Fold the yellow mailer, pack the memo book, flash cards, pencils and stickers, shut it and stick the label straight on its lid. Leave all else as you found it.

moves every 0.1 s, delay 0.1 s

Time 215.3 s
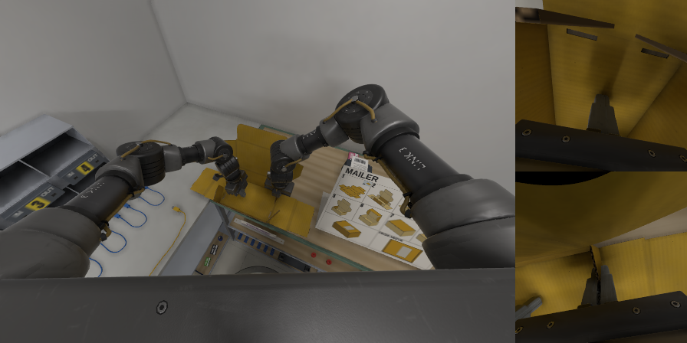C554 R523681343505599513592500462002e561566334 L484690347523597491540500592000e424595322 E499554

L495489499
L491476497
L490465497
L488465496500500500518
L481466497499500499500
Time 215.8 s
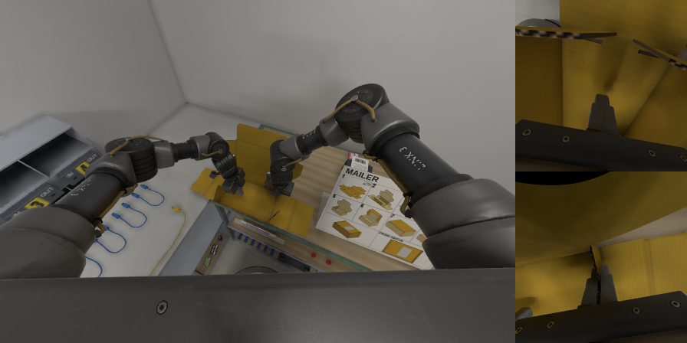C555 R523681343505599513592500462002e561565333 L481680345523597491540500592000e416589322 E499554

L473470497498500498537
L467473498498500498500
L466475498498500498526
L466474499498500498500
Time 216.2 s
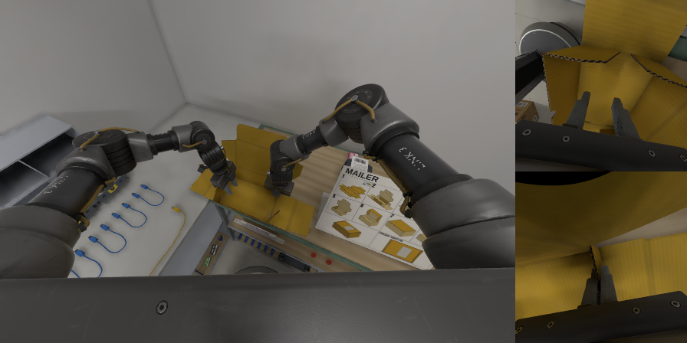C554 R523681343505599513592500462002e561565333 L471669344525596489539500592044e403583321 E499554

L466477499499500498511
L464488505
L461502511499500499507
L458510514e483495492
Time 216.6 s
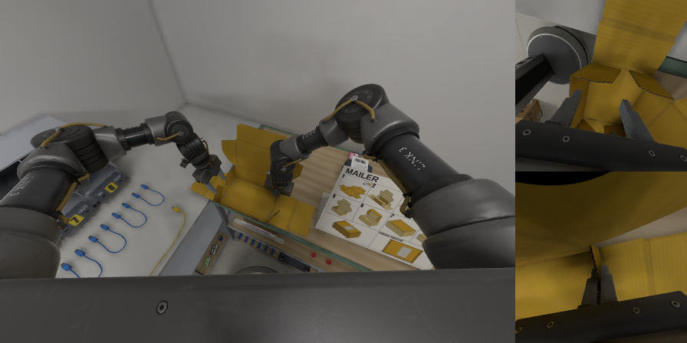C554 R523681343505599513592500462002e561566333 L457661345527596489539500592068e391579317 E499554

L458512513499500500507
L459512514
L460512514500500500507
L459512514
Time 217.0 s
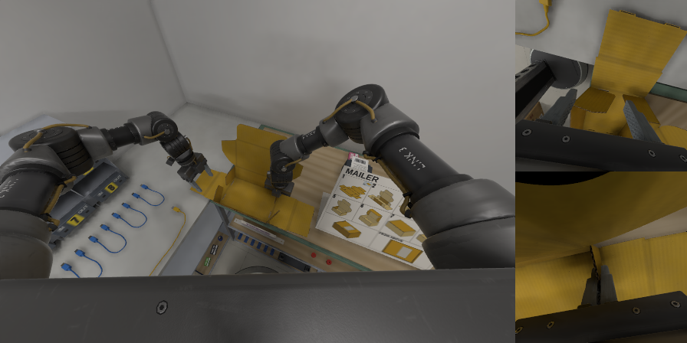C554 R523681343505599513592500462002e561566333 L441666350527595487539501592082e387578314 E499554

L459511514501500500507
L459511514
L461512513
L471519510
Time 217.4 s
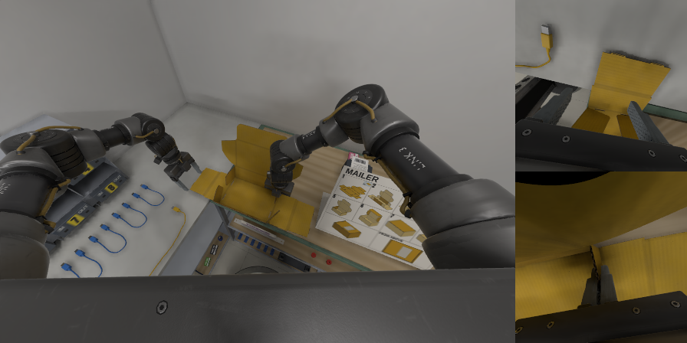C555 R523681343505599513592500462002e561566333 L425670355528595488539500592090e385578313 E499554

L483526505
L491529503500500501500
L492529503
L492529504
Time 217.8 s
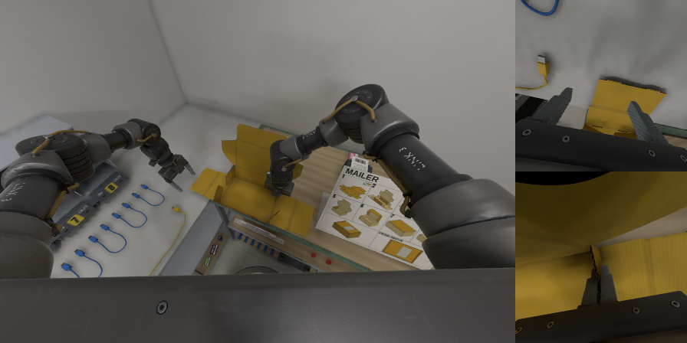C555 R523681343505599513592500462002e561566333 L418680358527595488540500592090e390583314 E499554

L492528504
L495518502
L498508501
hold
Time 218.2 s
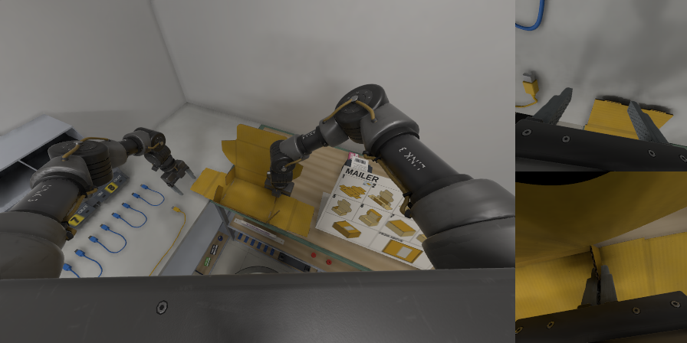C555 R523681343505599513592500462002e561566333 L415689358527595488539500592090e395588315 E499554

hold
hold
hold
L500502501
L501503501
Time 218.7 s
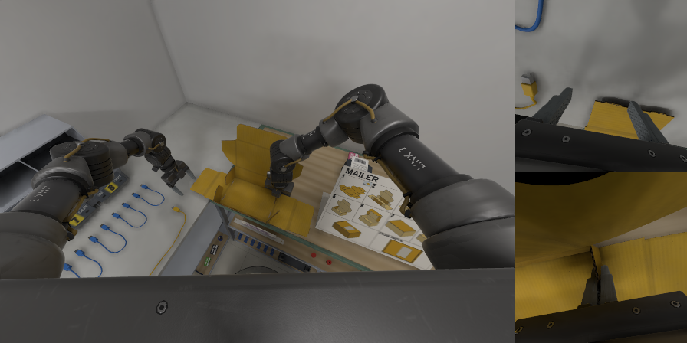C554 R523681343505599513592500462002e561566333 L415689359527596488539500592090e395588315 E499554

L501505500
L501504500
L500504500
L500503501
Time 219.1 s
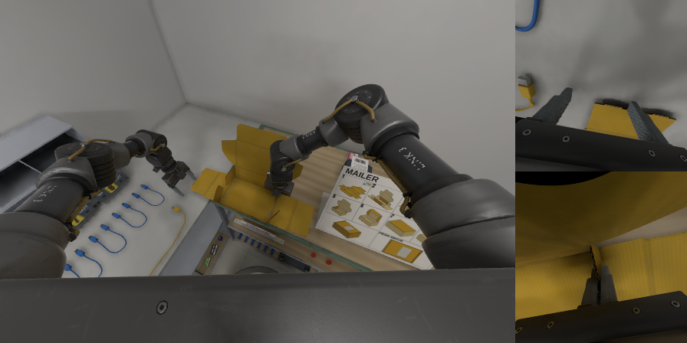C554 R523681343505599513592500462002e561566333 L415691359527596488539500592090e397589315 E499554

L500504501
L501504501
L501504501
L501503501
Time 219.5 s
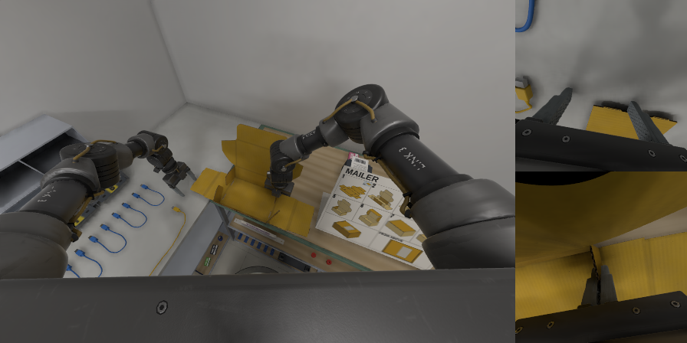C555 R523681343505599513592500462002e561566333 L415692359527596488539500592090e398591316 E499554

L501503500
L500504500
L499505500
R500500500500500500500 L500500500
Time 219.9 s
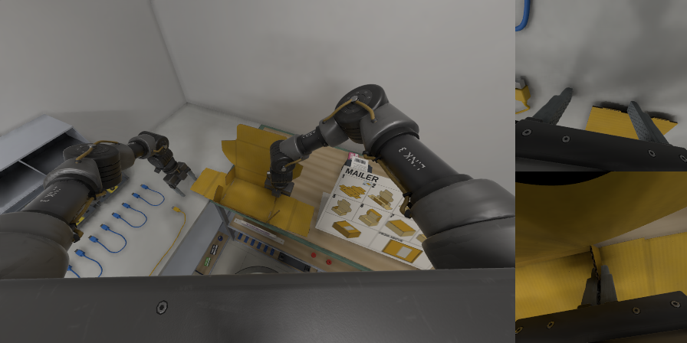C554 R523681344505599513592500462002e561566333 L415693359527596488539500592090e399591316 E499554

hold
hold
L499500500
hold
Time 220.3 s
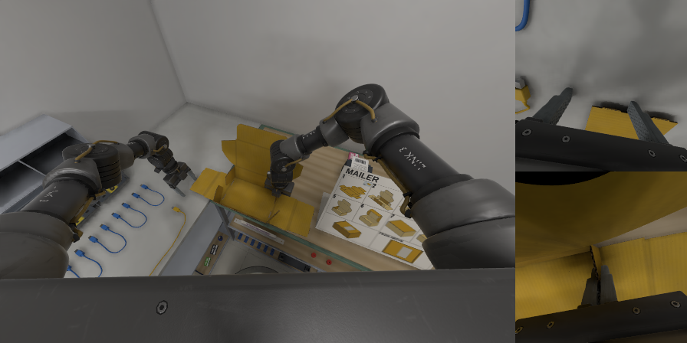C555 R523681343505599513592500462002e561565333 L416692359527596488539500592090e399591315 E499554

hold
R501500500500500501500 L500500499498500496500
R501500500501500502500 L500500498496500491500
L500500499495500488500
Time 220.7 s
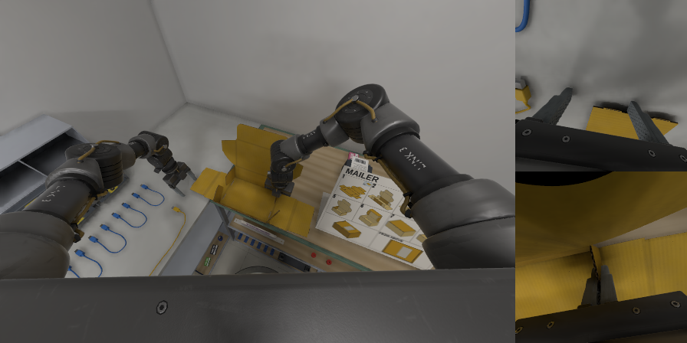C555 R524681343504599513592501462002e562565333 L416692359532594486539500592090e402592317 E499554

R501500500501500502500 L500499500495500489500
R501500500501500503500 L501499502496500490500
R501500500 L500498501496500490500
R500500500501501502500 L501498499497500493500
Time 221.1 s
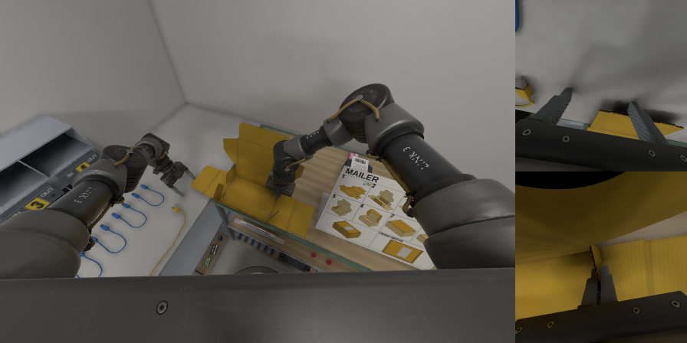C555 R524681343501599514592504462002e564565333 L415692359545587481539500592090e411597317 E499554

hold
L500500500500500499500
hold
hold
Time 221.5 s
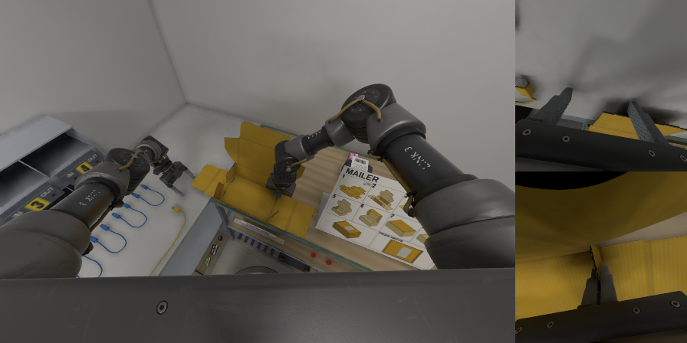C555 R524681343501599515592505462002e565565333 L416691359548585479540500592090e411598316 E499554

hold
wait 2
R500500499 L500500499
hold
L500500499
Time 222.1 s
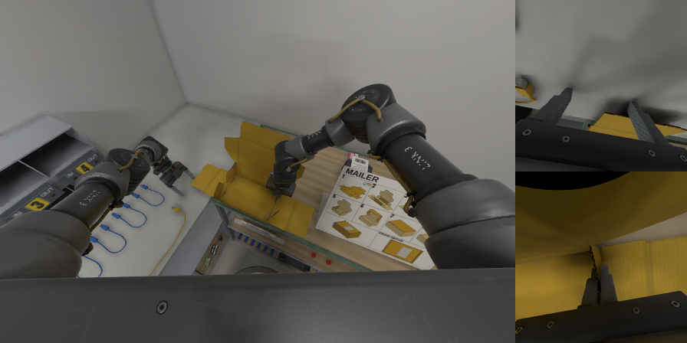C555 R524681343501599515592505462002e565565333 L415692359548585479540500592090e410598316 E499554

R500499499
hold
hold
R500500500 L502500501500500500504
L504500502500500500503
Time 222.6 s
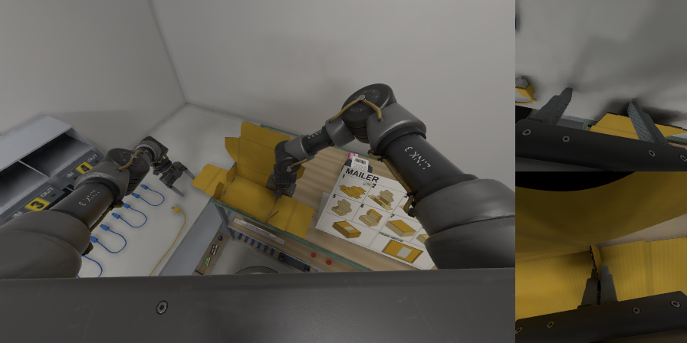C555 R524681343501599515592505461002e565565333 L416692359548585479539500592090e411598316 E499554

L506500502
L506500501
L506499501
L506499501
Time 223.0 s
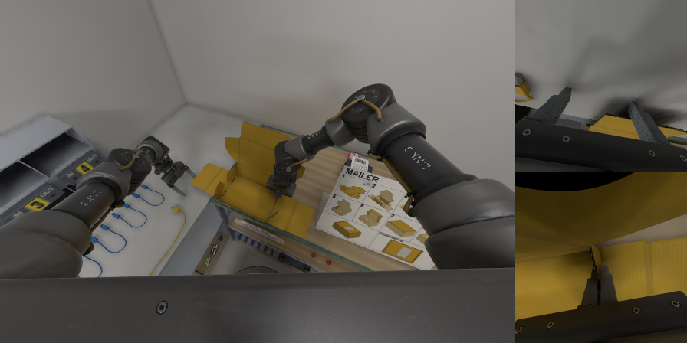C555 R524681343501599515592504461002e565565333 L417692359548585479539500592093e412598317 E499554

hold
L503500500500501499505
L501500500
L500500500500500500500
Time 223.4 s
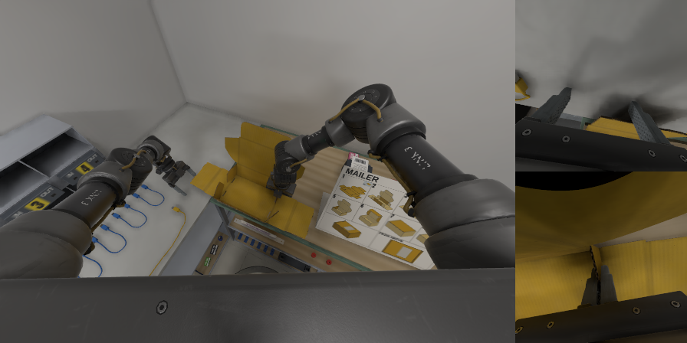C555 R524681343501599515592505461002e565565333 L419691360549585479540500592098e412598317 E499554

L500500500500500500497
hold
hold
hold
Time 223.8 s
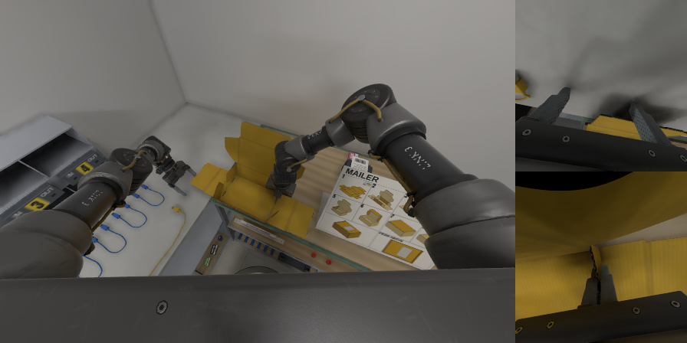C555 R524681343501599515592505462002e565565333 L419691360549585479540500592095e412599317 E499554

hold
L501497500500500501500
L501495499
L502493499501499501500
L501493499
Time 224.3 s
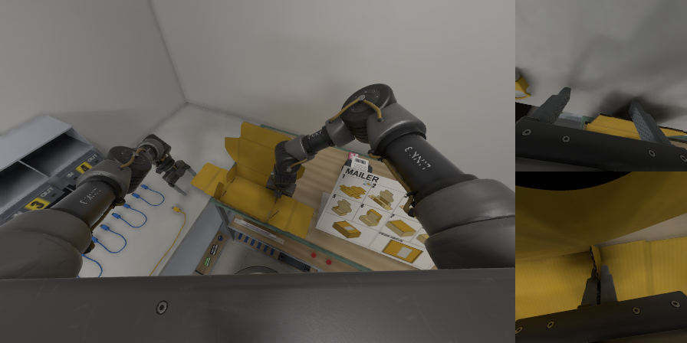C555 R524681343501599515592505461002e565565333 L419690360548585480539500592095e411596317 E499554

R499500500500499499500 L501492500500500500500e500495502
L500493499
R500500501500500499500 L502494499
R500499501 L501494500
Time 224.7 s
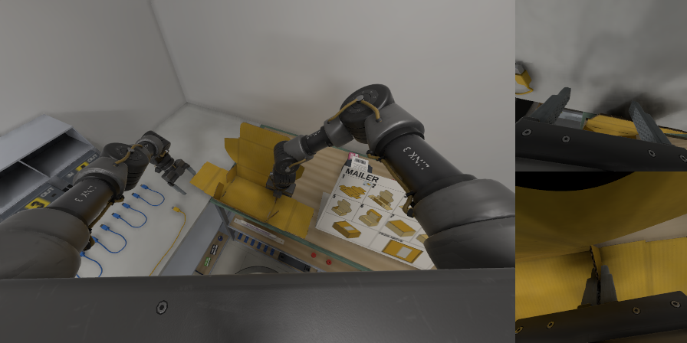C555 R524681343502599514592504462002e564566333 L419688360548586480539500592095e411595318 E499554

L502493500
R499499500500500499500 L501493499
L502493499
L502493499
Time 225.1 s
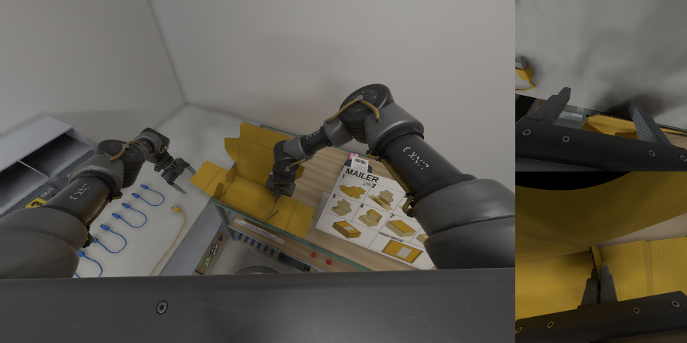C555 R523681343503599514592503461002e563565333 L419685359548586480539500592095e410592319 E499554

L502493499
R500500500499500499500 L502494499
L502493499
L502494499
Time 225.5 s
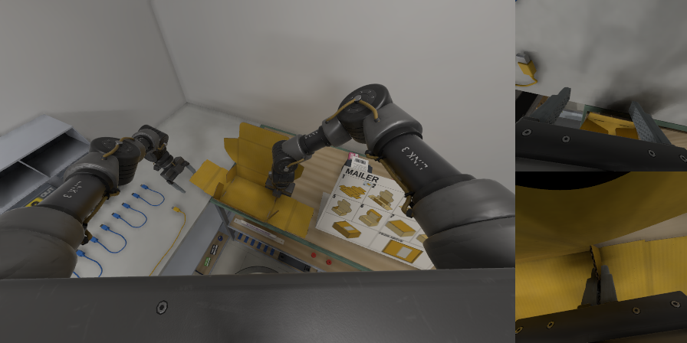C555 R523681343504599514592502461002e562566333 L420683359548586480539500592095e408590319 E499554

R500499500 L502494498
R500499500500499499500 L503494498
L503493499
R499500500500500499500 L503493499
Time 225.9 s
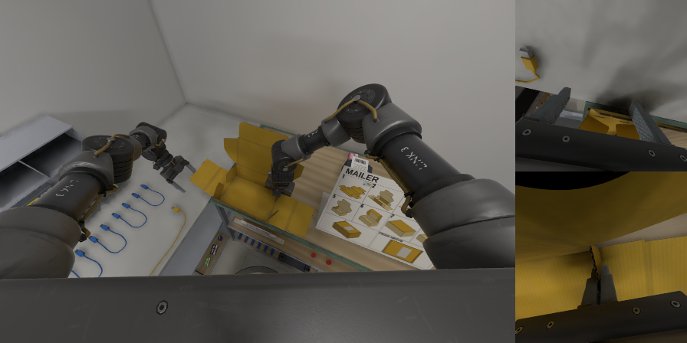C555 R523681343504599514592501462002e562565333 L421681359548586480539500592095e407589319 E499554

L503494498e489494499
L503494498
L502494498
L502493499
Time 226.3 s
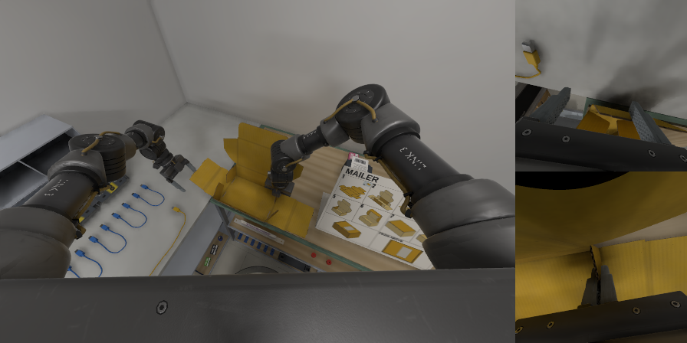C555 R523681343504599514592501461002e562566333 L422678358548586480539500592095e402586319 E499554

L503493500
L503494499
L503495498
L504495498
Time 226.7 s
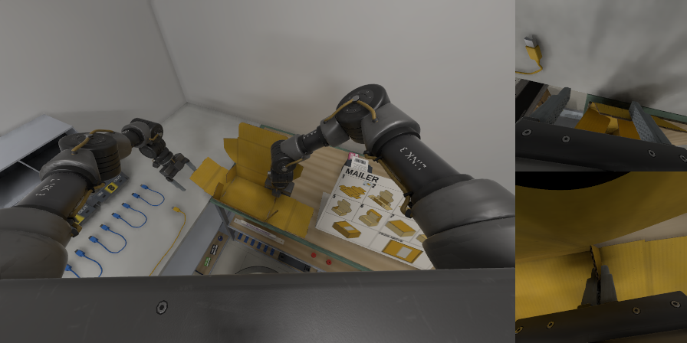C555 R523681343504599514592501461002e561566333 L423676358548586480539500592095e399585318 E499554

L504494498e488494497
L504494498
L503494498
L504495498
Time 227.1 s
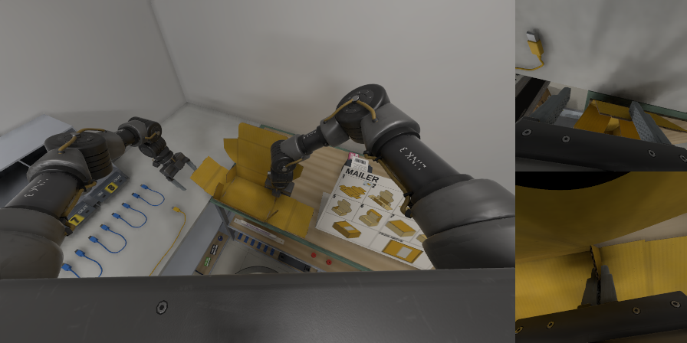C555 R523681343505599514592501461002e561566333 L424674357548586480539500592095e395583317 E499554

L504495498
L504495498
L504494498
L503494498
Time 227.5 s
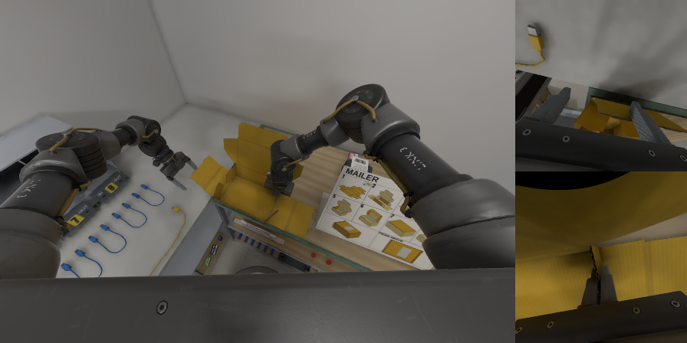C555 R523681343505599513592501461002e561566333 L426672357548586480539500592095e393582316 E499554

L504494498
L505495498
L505495498
L504495498
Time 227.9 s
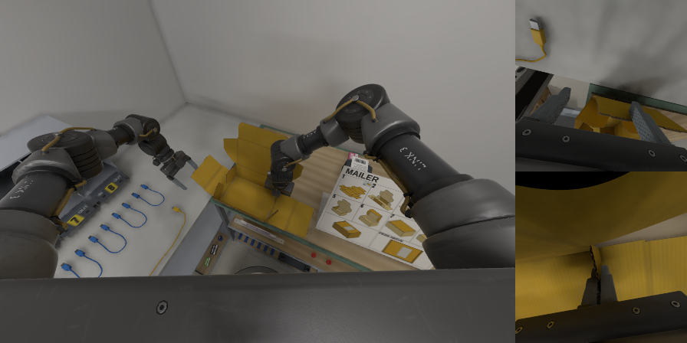C555 R523681343505599513592501461002e561566333 L427670356548586480539500592095e391581315 E499554

L504495498
L504495497
L505495497
L505495498
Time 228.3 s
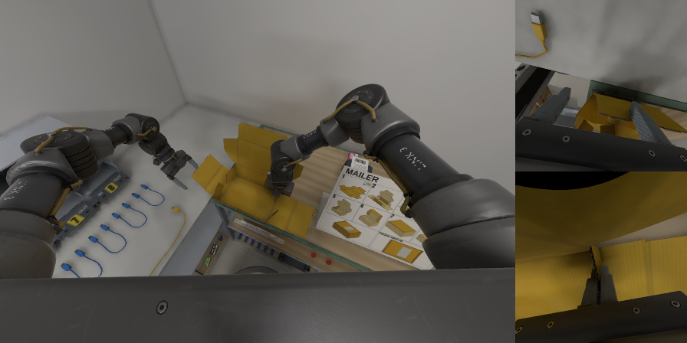C555 R523681343505599513592501461002e561566333 L429668355548586480539500592095e389580314 E499554

L505495498
L505496498
L505496497
L505496497
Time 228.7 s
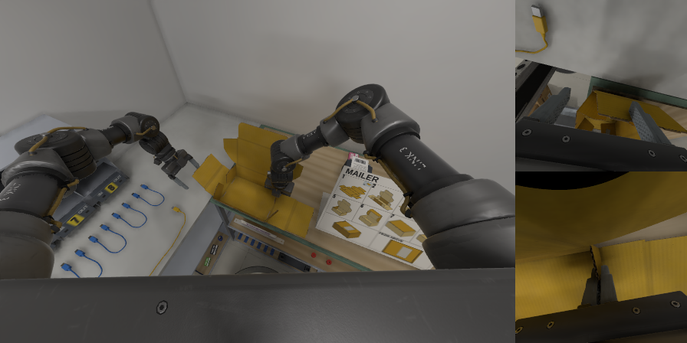C555 R523681343505599513592501461002e561566333 L431666355548586480539500592095e388580314 E499554

L503497498
hold
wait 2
R500501499502500498500
R499501498505500497500e495506499
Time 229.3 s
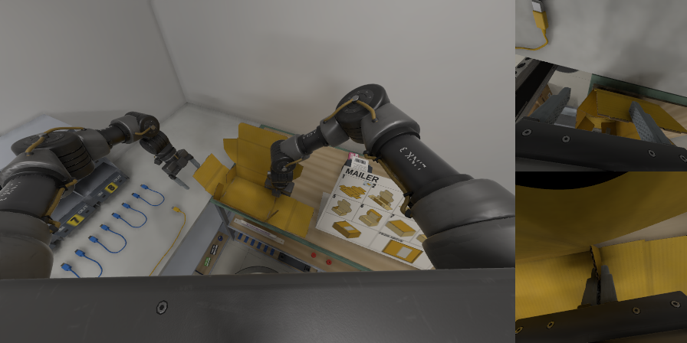C555 R523681343505599514592501461002e561566333 L431666354548585480539500592095e387580313 E499554

R499502497507499496500 L500499500
R499502497507499496500e493511498
R499502498507500496500
R499502498507500496500
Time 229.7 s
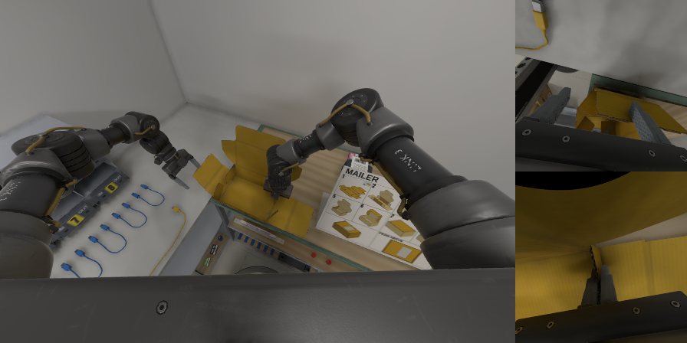C555 R523682342509597522592500462002e559569332 L431666354548585480539500592095e387580314 E499554

R499502498506500496500
R499501498505500497500e493509498
R500501499503500498500
hold
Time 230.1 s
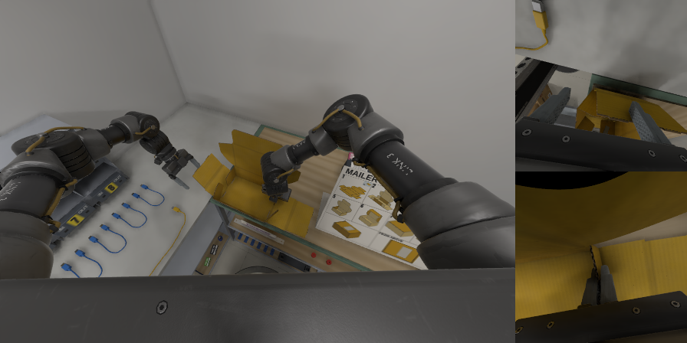C555 R523682342512595530592500461002e556572332 L431665354548585480539500592095e387580313 E499554

hold
hold
hold
hold
R500502499
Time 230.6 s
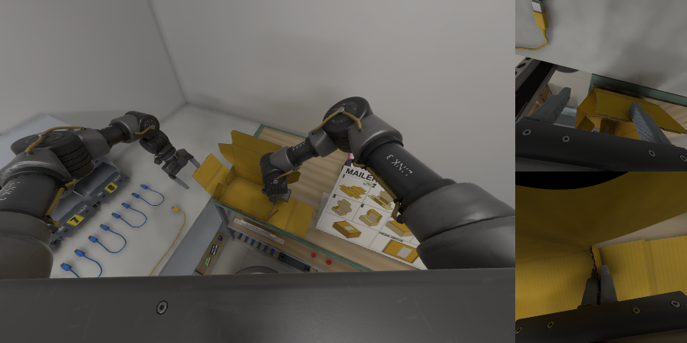C555 R522682342513595530592500462002e556572331 L431665354548585480539500592095e387580313 E499554

R500504499
R500505499
R501505500
hold
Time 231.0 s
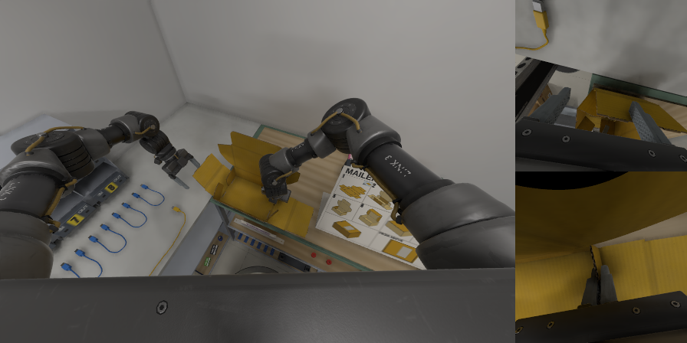C554 R522683342513594532592500462002e555573332 L431665355548585480539500592095e387580314 E499554

hold
hold
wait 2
L505498498504501500500
L509496497507502501500
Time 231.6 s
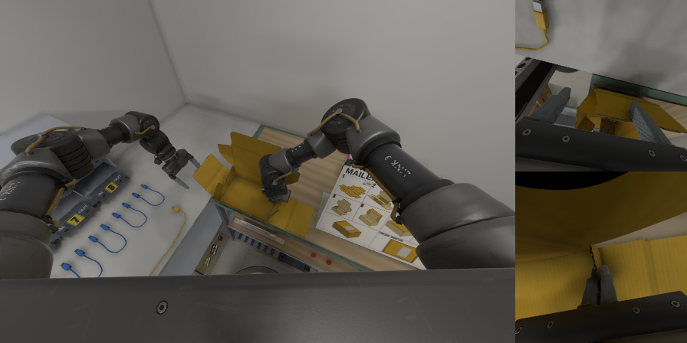C554 R522683342513594532592500462002e555573332 L432665354548586481539499592095e386580313 E499554

L511494495509503501500
L511493495510503500500
L512493496510502500500
L512493496510502500505
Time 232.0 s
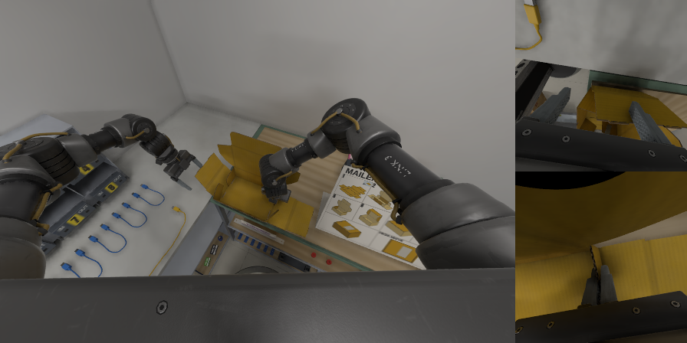C554 R522683342513594532592500462002e555573332 L436663352546588491543487590095e378580307 E499554

L513495495510501499500
L514498495511500498504
L515500494512499498500
L516500494513499497500
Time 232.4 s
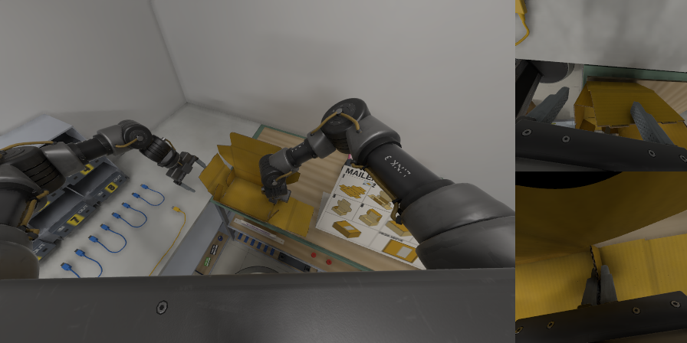C554 R522683342513594532592500462002e555573332 L441661350547588504543474586099e373582301 E499554

L516499494513499497500
L514499494512499497503
L515500494511499498500
L516502494510498499505e495506491
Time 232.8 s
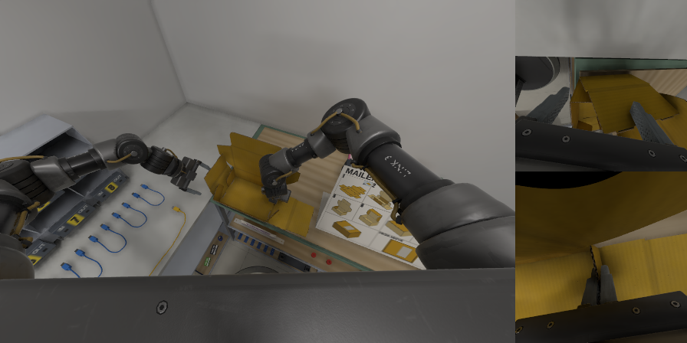C554 R522683342513594532592500462002e555573332 L447661348550585519540458581102e368586295 E499554

L517503493509498500500
L517503493508498500500
L516502493508498500500
L514502494508498500500
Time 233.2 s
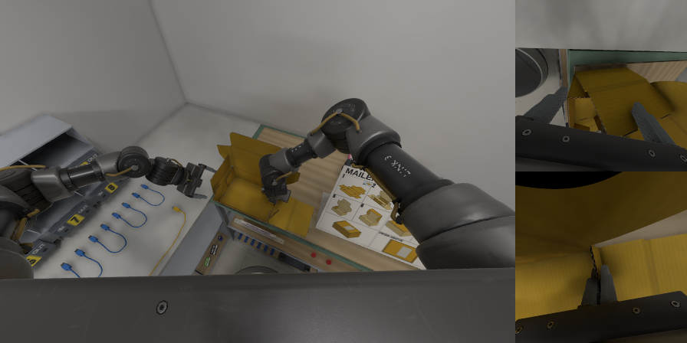C554 R522683342513594532592500462002e555573332 L452662345549582529538450578104e367588293 E499554

L509501495
L504501498502500500504
hold
hold
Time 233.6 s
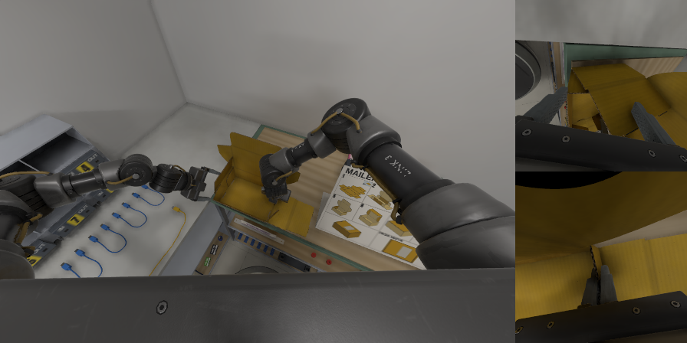C554 R522683342513594531592500462002e555573332 L455662343549580535537445575108e367591291 E499554

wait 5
L502501502
hold
hold
hold
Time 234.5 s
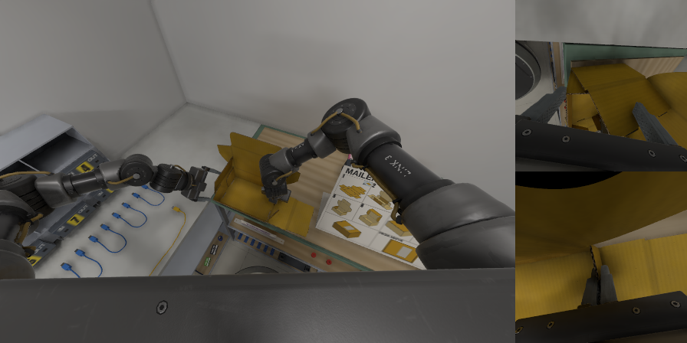C554 R522683342513594531592500462002e555573332 L456662344549580534537445575108e368591292 E499554

L502501499500498500500
L503502497500495500500
L504502495499493500500
L505502494499492500500
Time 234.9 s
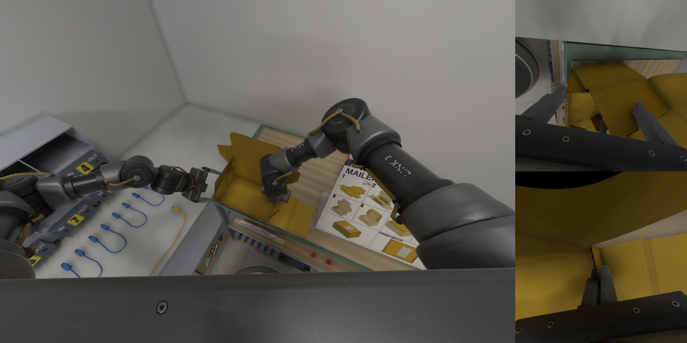C554 R523683342513594531592500462002e555573332 L456663343547580537532445577108e368592291 E499554

L505502494499492500500
L505502495500493500500
L505502497502496499500
L506504497504500498500
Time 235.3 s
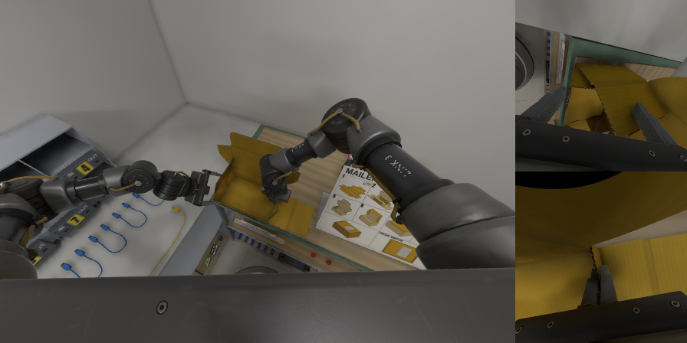C554 R522683342513594531592500462002e555573332 L458663340544580542525445580108e369594290 E499554

L506505498505501497500
L506504499506501497500
L506504499506501497500
L506504499506501497491
